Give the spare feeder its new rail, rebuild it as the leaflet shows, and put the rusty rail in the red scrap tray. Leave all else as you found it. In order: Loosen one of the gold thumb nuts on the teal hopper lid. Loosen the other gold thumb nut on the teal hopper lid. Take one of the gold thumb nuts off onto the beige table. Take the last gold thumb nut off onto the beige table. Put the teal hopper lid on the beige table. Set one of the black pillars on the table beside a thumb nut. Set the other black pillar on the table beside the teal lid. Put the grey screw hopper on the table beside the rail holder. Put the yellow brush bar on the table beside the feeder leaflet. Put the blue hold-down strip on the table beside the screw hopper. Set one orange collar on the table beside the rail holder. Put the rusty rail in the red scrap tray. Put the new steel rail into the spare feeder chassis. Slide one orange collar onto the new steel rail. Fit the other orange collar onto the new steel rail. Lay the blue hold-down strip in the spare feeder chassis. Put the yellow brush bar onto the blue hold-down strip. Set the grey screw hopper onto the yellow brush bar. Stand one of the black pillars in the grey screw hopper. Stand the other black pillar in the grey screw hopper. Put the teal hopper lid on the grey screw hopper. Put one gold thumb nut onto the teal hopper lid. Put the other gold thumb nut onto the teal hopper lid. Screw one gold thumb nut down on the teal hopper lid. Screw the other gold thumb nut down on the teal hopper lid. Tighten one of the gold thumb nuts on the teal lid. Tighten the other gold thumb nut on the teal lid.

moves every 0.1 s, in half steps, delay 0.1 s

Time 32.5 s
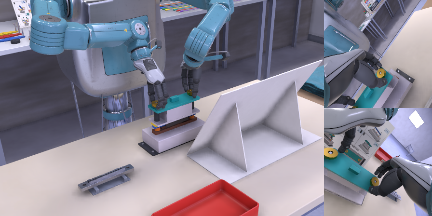C527 R493638541501600500539500408039t516520624i523574625m507574625e426577520 L522638561499600500521500402039t515480625i524426625m506426625e547574599

hold
Rm500499500 Lt500498500
Rt499505500i500495500m500495500 Lt500494500i500504500m500505500
hold
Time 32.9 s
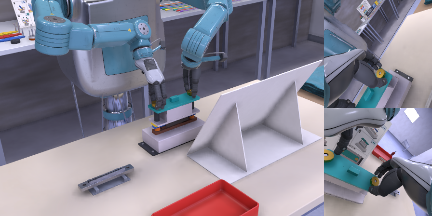C527 R493638541500600500538500407037t516520624i523573625m507573625e426577520 L522638561500600500519500402037t515479625i524427625m506427625e547574599

Ri500495500m500495500 Lt500495500i500504500m500505500
Rt500504500i500495500m500495500 Lt500495500i500504500m500505500
Rt500504500i500495500m500495500 Lt499500500i500504500m500505500
Rt500499500i500495500m500495500 Li500504500m500505500
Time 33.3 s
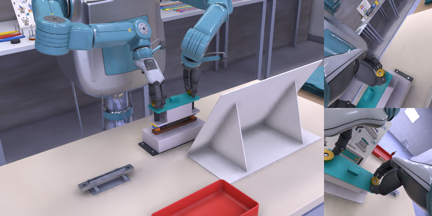C527 R493638541500600500538500407026t515525625i523566625m507566625e426577520 L522638561500600500519500402027t515475625i524433625m506433625e547574599

Ri500495500m500495500 Lt500501499i500504500m500500499
Rt501504499i500498499m500498499 Li500504500m500499499
Rt501512498i500497499m500496498 Li500504500m500499500
Rt502517496i499494498m499494497 Lt500496500i499501500m500502500
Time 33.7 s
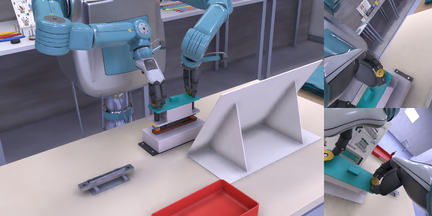C527 R493638541500600500538500407025t515525624i524564625m507565625e426577520 L522638561500600500519500402027t515476624i524436626m506433625e547574599

Rt501517496i499493498m499493497 Lt500492499i499503499m500504499
Ri499492498m499491497 Li499502499
R500500498500470500500 L500500500500472500500t500492499i499503499
R500500498500426500500m500492497e432478484 L498500500500426500500t501491498i499504499m500504499
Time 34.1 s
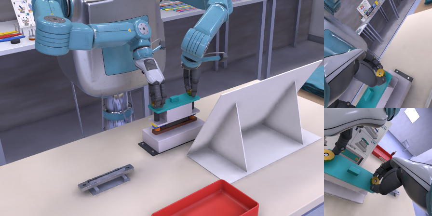C527 R493638541500600500545500411022t515526624i524564625m506564625e424576520 L522638561500600500527500404024t515474624i524436625m506434625e548575599

R500500500500398500500t501516496 L498500500500396500500t501490497i499505498m500505498
R500500500500388500500e408470488 L498500499500388500500e567502559
R500500500500394500500 L498500499500396500500t501489497i499506498m500506498
R498500500502406500500e454460499 L500500498500408500500t501489498i499506499
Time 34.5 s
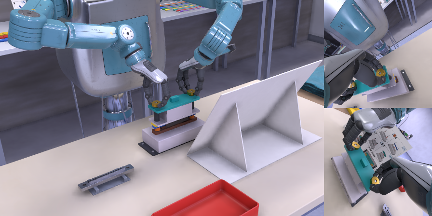C527 R493638541499600499594501467022t516526624i524564625m506564625e407570517 L522638561501600500587499450023t515474624i524436625m507434625e560576611

R498500500502416500500e485448506 L500500498499418502500e551492563
R498500500501426498500 L500500498499428502500
R500500500501438498500 L500500498500438500500t501487497m499507498
R500500498500444500500e517488502 L501500498500442500500t501488497m499506498
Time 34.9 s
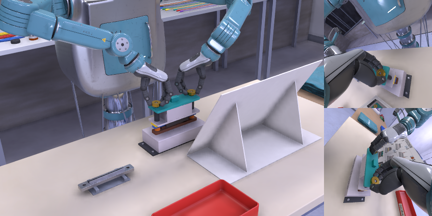C527 R493638541500600500598500521022t516527624i524564625m506564625e406561518 L522638561500600500600500502023t515474624i524436625m507435625e569574622

R501500498500444500500 L501500498500444500500t501489497
R500500498500434500500 L501500498500436500500t500487497i499506498e521472542
R500500498500422500500 L501502498500424498500t501486497i499507498m500507498e516446537
R500500500500420500500 L503502497500420498500t501484496i499508498m500508498
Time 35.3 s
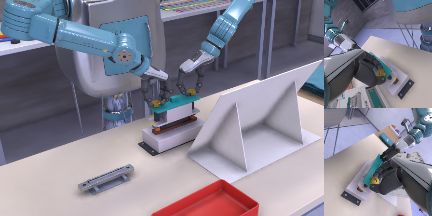C527 R493638541500600500577500564022t516527624i524564626m506564625e409568518 L522638561501600500587499549023t515473624i524436625m506435625e574567631

R500500500500432500500t498515496i498491497 L503500497498434500500e496434507
R500500500500446500500 L503500497498448500500
R500500500500452500500 L504502499500452500500e486444493
R500500500500454500500 L502502500502454500500e496482499
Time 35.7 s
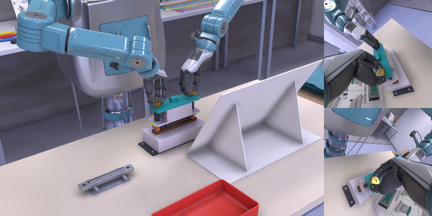C527 R493638541500600500542500591022t515527624i524564625m506564625e417574518 L522638561500600500559500581022t516473624i525436626m506435626e572554631

R500500500500450500500 L500502500502450500500
R500500500498434500500e562502515 L500504500500432500500t500488497i498506498m500506497e525582518
R500500500498418500500 L504502499500416500500t501488497e517596510
R500500500498404500500 L506502499500402500500t503486496m500507497
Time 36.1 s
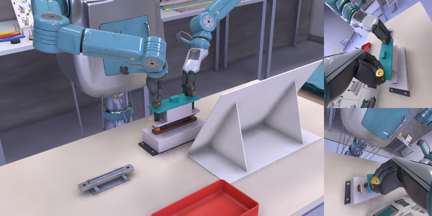C527 R493638541500600500495500600022t515527624i524564625m506564625e430575521 L521638561499600501515500599023t514473624i524436625m506434625e575566634

R500500500500394500500e588500537 L506502499500392498500t503485496i499508498m499508497
R500500500498388500500 L504500499500386498500
R500500500498388500500 L504500501500386498500e447524412
R500500500499420502500 L502500501500420498500t501484496
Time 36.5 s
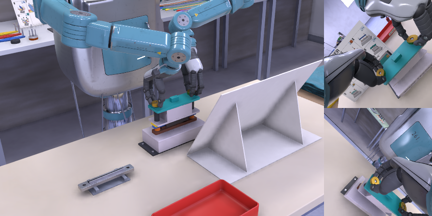C527 R493638541501600501425500566022t514526624i524564625m506564625e446575529 L522638561499600500439499579022t516473624i525437625m506436625e567574619

R500500500499466502500 L502500500500466498500e478500471
R500500500498492500500 L502500501501492498500
hold
hold
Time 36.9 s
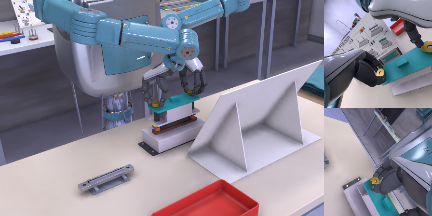C527 R493638541500600500415500553022t514526624i524564625m506564625e449574531 L522638561500600500427500568022t516473624i525437626m506436625e564574615

Rt500515496i499494498m500493498 Lt500485496i498506498m500505498
Rt500507498i500497499m500497499 Lt500493498i499503499m500502499
Rt500499500i500501500m500501500 Lt500501500i500499500m500499500
Rt500499500 Lt500501500
Rt500499500i500502500m500502500 Lt500502500i500498500m500498500
R500500500500508500500t500498500i500502500m500502500 L502502500500508500500t500502500i500498500m500498500
R500500502500546500500t500496500i500504500m500504500e480500487 L500502500500546502500t500503500i500496500m500496500
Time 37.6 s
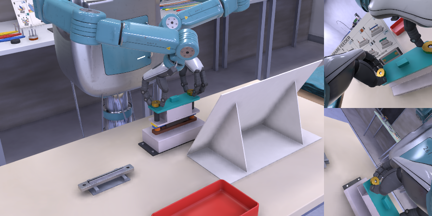C527 R493638541500600500416500554027t514524625i524566625m506566626e448574530 L522638561500600500427500569027t516476625i525435626m506434625e565573616

R500500502500588500500t501493500i500507500m500507500 L500500500500588502500t499506500i500491500m500493500
R502500500500608500500t501496500e430504462 L500500500500610500500i499492500e548472583
R502500500502610500500i500505500 L498500500500612500500t500502500i499495500
R500498498502600500500t500501500 L496498501500602502500
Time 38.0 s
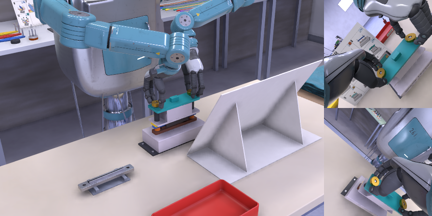C527 R493638541500600499464501593039t515519624i524572625m506573626e436575524 L522639561501600501482500598040t515482625i525427626m506428625e574568630

R500500498502590500500e421494473 L498498500500590502500m501499501e507448527
R500500500502580500500 L498498500499580502500t500499500
R500500500501566498500 L500496498499568502500m501499500
R500500500500556498500e465500490 L501498496499556502500e494480491
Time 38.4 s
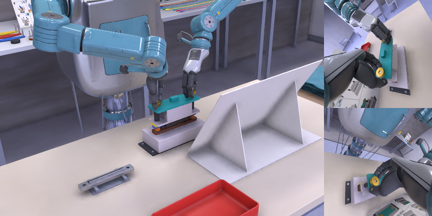C527 R493638541499600500526500596039t515520625i524574625m506574626e420574519 L522639561501600501544499590040t515481624i524426626m506426626e574558633

R502498500500552500500e457486492 L501498496500550500500e504520499
R500500500501552498500 L500500500500552500500
R500502498500560498500 L499502502500562502500
R500500498500574500500e463450499 L498500500500576502500
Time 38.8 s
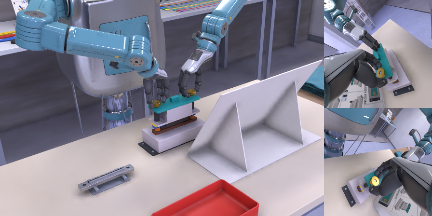C527 R493638541500600500562500578039t515520625i524574625m506574626e411571518 L522638561501600500575499566040t515480624i524426626m507426625e574566632

R500500500500578500500 L498500500500580502500
R500498500500566500500e491430506 L498498500498568500500
R500498502502554500500 L500500502498554500500
R500498500502548500500 L500500500500548500500e481508466
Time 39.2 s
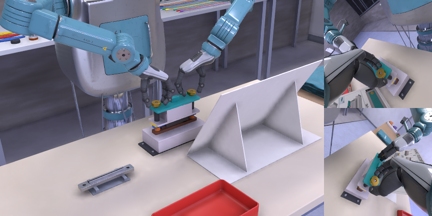C527 R493638541499600499593501538039t515520625i524574625m506574626e409557519 L522638561500600500598500519040t515480624i524426626m507426625e571574626

R499500502502546500500e499490502 L500500500500548500500
R499502502502552500500 L500500500500554498500
R500502500500570500500e469586485 L500502500500568498500
R501498498500586500500 L500500500500582498500
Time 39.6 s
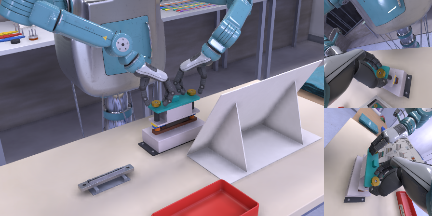C527 R493638542499600500600501501039t515520625i524574625m506574626e407562518 L522638561500600499598500480040t515480624i524426626m507426625e565575616

R500498494500600498500 L500500500502596500500e436500428
R503498497498608499500 L500500500501606498500
R501500498498612500500 L502500500500612498500
R500500500500610500500e601524517 L502502500500610498500e438490450
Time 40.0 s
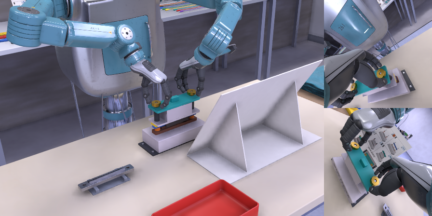C527 R493638541500600501574500433039t515520625i524574625m506574626e417572518 L522638561499600500560500420040t515480624i524426626m507426625e552576603

R500500500498576500500 L502500500500576498500
R500500502498532500500 L500498500500532498500
L500500500
hold
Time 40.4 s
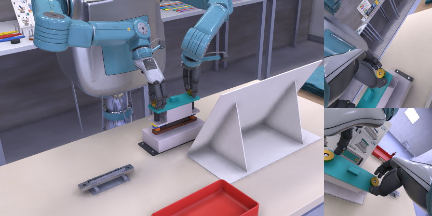C527 R493638541501600500538500407039t515520625i524574625m506574626e427574520 L522638561500600500519500402040t515480624i524426626m507426625e547574599

hold
hold
Rt500505500i500496500m500495500 Lt500495500i500506500m500504500
Rt500506500m500494500 Lm500505500
Ri500496500 Lt500495500i500506500
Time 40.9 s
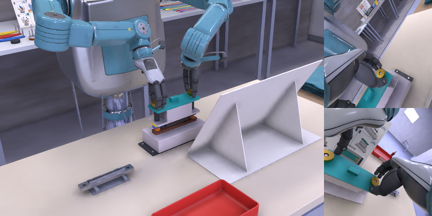C527 R493638541500600500538500408032t515523625i524571625m506570626e427574520 L522638561500600500519500402033t516477625i524430626m507429625e547574599

Rt500505500i500496500m500494500 Lt500495500i500506500m500505500
Rt500499500i500496500m500494500 Lt500496500i500506500m500505500
Rt500499500i500496500m500494500 Lt499500500i500506500m500505500
Ri500495500m500499499 Li500502500m500505500
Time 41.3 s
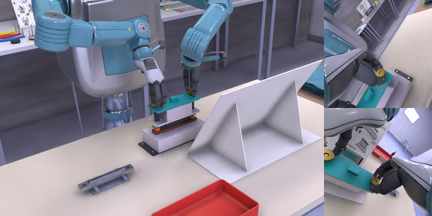C527 R493638541500600500538500408027t515524625i524567625m506565626e427574520 L522638561500600500519500402025t515475625i524436626m507434625e547574599

Rm500500499 Lt500496499i499503499m500501500
Ri500495500 Lt501489498i499505498m500502499
Rt501506499i500499499m500496499 Lt501483496i498508498m499505498
Rt501512497i499496498m500493498 Lt501482495i499509497m499507497
Rt501517496i499494498m500491497 Li498510497
